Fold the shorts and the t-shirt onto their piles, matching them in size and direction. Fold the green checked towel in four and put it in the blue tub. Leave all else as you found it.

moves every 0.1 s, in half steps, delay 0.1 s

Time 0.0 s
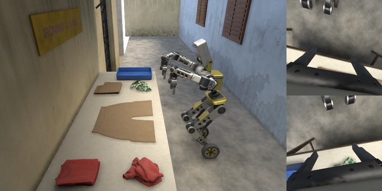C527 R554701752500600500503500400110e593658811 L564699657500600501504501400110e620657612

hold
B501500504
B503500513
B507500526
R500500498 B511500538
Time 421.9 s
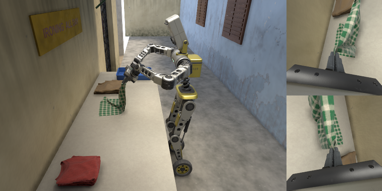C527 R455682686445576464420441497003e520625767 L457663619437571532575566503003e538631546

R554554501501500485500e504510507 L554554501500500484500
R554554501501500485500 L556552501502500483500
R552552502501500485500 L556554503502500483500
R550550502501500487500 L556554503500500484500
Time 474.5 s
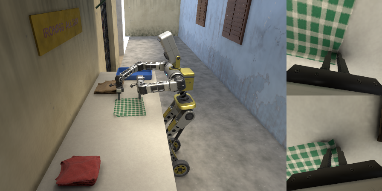C527 R435732680495600495493505600019e488662733 L487732684497600496493504600019e496673615

R502510489 L499508488
R502510489500500500493 L501508485498500499493
R503510487500500500494 L500508484498500499493
R503510487500500498495 L500512482498500499495
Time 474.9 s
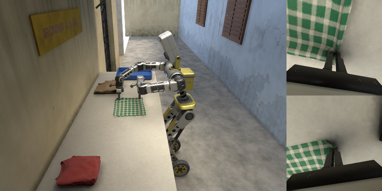C527 R435732679494600495493505600004e487662732 L487732683497600495492504600009e496673613

R502510489 L501512485498500499495
hold
R501510496500500500500
hold
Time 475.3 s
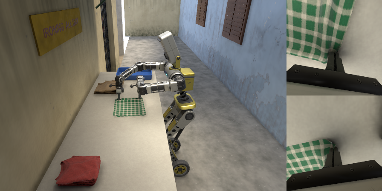C527 R435732678495600495493505600002e487662731 L486731681497600495492505600003e496672612

hold
L501514498500500500490
hold
L501514498
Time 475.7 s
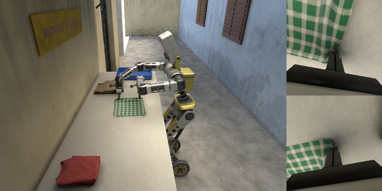C527 R435732678495600495493505600002e487662731 L486731681497600495492505600002e496672612

L501514498500500498500
hold
hold
R501506498 L501508498
R501498496 L501502498
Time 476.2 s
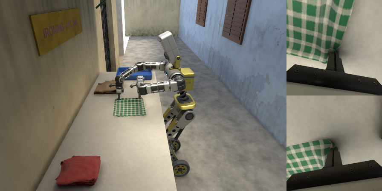C527 R435732678495600495493505600002e487662731 L486731681497600495493505600002e496672612

R501490496 L501492498
R500478498 L501482498
R500470498 L501474496
R501470496 L501470496
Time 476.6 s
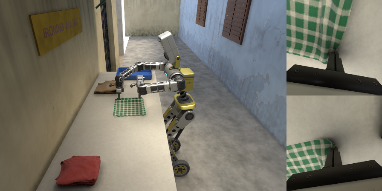C527 R436728677495600495493505600002e487660732 L487728680497600495492505600002e495671611

R501470494 L501470494
R501470494 L500470492
R502472491 L500474492
R500476492 L500476492
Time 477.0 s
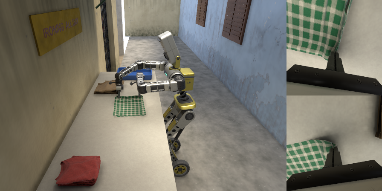C527 R436722676495600495493505600002e487657731 L487722678497600495493505600002e495667609

R500482492 L501482494
R501488494 L503488495
L501494498
hold
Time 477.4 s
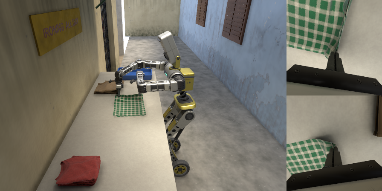C527 R436718674495600495493505600002e487656730 L487718677497600495493505600002e495666608

hold
hold
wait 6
R499492496 L501494496
R500484490 L502484489
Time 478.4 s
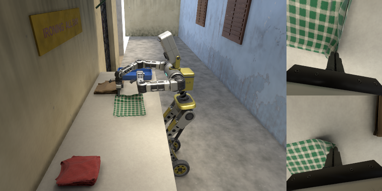C527 R436718674495600495493505600002e487655730 L487718677497600495493505600002e495666608

R501474479499500502500 L502474481
R502468473497500503500 L500470475498500500500
R502466467497500503500 L503466470
R501466463497500503500 L502466465
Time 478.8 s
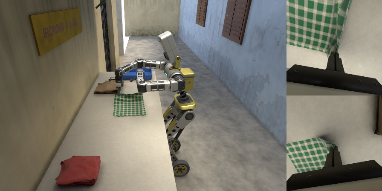C527 R436711668493600493493507600002e486653727 L487711672497600494492506600002e494662603

R502468458495500503500 L503468460e501474463
R502472456495498503500 L504472456499500502500e502464456
R501476454495498505500 L503476454e506468455
R503478452493500506500 L503480452498500500500
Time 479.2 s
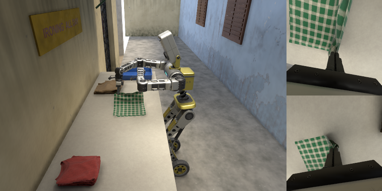C527 R437705659491599489492510599002e486649722 L488705662495600494492506600002e495656594

R503480452493500506500 L505480452
R502482450493500506500 L505482452498500500500
R504488448493500506500 L504488450e513482454
R504494450493498506500 L502494448499500502500e517470453
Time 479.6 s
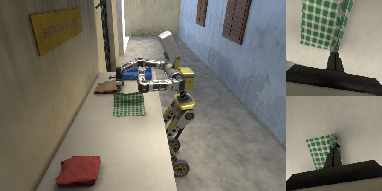C527 R438701648487598484491515599002e486648716 L489701651495600493492507599002e497653584

R504500450493498506500 L504500448e519478452
R504506448493500506500 L504506450498500500500
R502512448493500506500 L504510448498500500500
R502516450493498506500 L504514448498500500500
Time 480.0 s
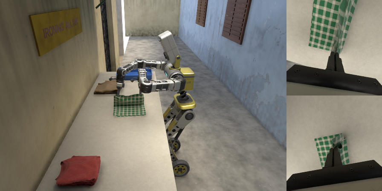C527 R439702636483596479490519598002e486650709 L489702640493599492492508599002e502651573

R502516450493498506500 L504516450499500502500
R505518452493498506500 L503518452497500503500
R503522454493498506500 L503522454
R502526456493498506500 L504528456498500500500
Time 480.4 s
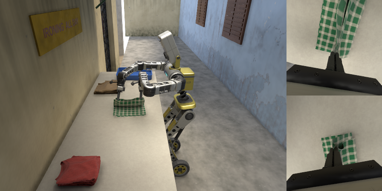C527 R439706627480595475487523597002e487652703 L490705630492599490492509599002e506652565

R502532458493500506500 L502532458
R503534460493500506500 L503534460499500502500
R501536463493498506500 L503536462
R502538465495498505500 L504536466
